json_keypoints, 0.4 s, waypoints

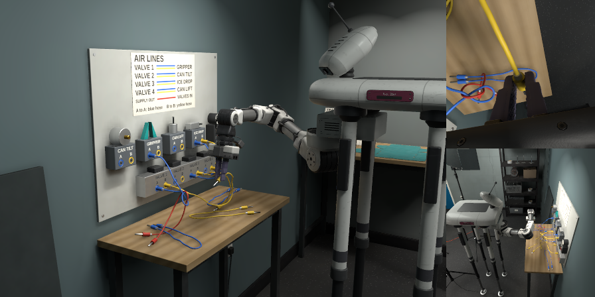R 559 227 1073, 2 22 -98, -100 6 0, 13. Base. Camera -270 1587 1491, 50 -84 -19, -86 -51 0
{"arm": {"points": [556.9, 200.6, 1190.5, 575.3, 226.1, 1073.5, 542.1, 228.0, 1073.4]}, "base": [0.0, 0.0, 0.000]}

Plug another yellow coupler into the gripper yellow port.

{"arm": {"points": [575.9, 189.6, 1233.5, 606.4, 217.1, 1120.3, 589.5, 227.8, 1120.1]}, "base": [0.0, 0.1, 0.001]}
